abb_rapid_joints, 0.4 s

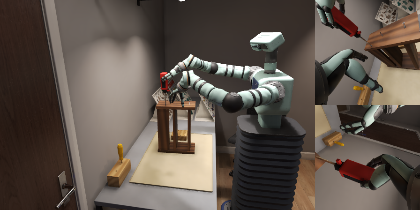R joints 96 26 -59 72 67 -64 -3, 631 68 533, 82 -18 -55, 24 97 4, 35, tips 4 16 103, 17 62 105, 4 65 104. L joints 71 64 -48 96 108 -77 29, 536 195 411, 4 -4 -100, -77 64 -6, 81, tips 12 11 103, 18 -87 105, 4 -90 106. Torso joints 369. Base. Camera 358 1479 821, 22 -93 -31, -98 -21 -4
T_ROB_R: MoveAbsJ [96.2,25.8,-58.6,71.9,66.8,-64.3,-3.1], vmax, fine, tool0;
T_ROB_R: g_MoveTo 34.8;
T_ROB_R: Set_thumb [4.2,15.9,103.4];
T_ROB_R: Set_index [17.1,62.0,104.9];
T_ROB_R: Set_middle [3.9,64.7,104.3];
T_ROB_L: MoveAbsJ [71.1,64.2,-48.3,95.8,108.4,-77.4,28.6], vmax, fine, tool0;
T_ROB_L: g_MoveTo 80.6;
T_ROB_L: Set_thumb [12.3,10.6,103.1];
T_ROB_L: Set_index [18.0,-87.5,104.8];
T_ROB_L: Set_middle [3.9,-89.7,105.6];
Set_torso [368.6];
Set_base [0.0,0.0,0.0];

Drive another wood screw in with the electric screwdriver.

T_ROB_R: MoveAbsJ [95.9,25.3,-59.5,70.9,66.9,-65.1,-3.2], vmax, fine, tool0;
T_ROB_R: g_MoveTo 20.0;
T_ROB_R: Set_thumb [19.9,67.9,71.1];
T_ROB_R: Set_index [16.4,24.7,86.9];
T_ROB_R: Set_middle [4.3,42.5,96.9];
T_ROB_L: MoveAbsJ [71.3,63.8,-48.4,95.2,108.5,-77.5,28.4], vmax, fine, tool0;
T_ROB_L: Set_thumb [12.4,10.9,103.5];
T_ROB_L: Set_index [18.0,-89.4,104.9];
T_ROB_L: Set_middle [3.9,-89.9,105.6];
Set_base [0.0,-0.2,0.0];
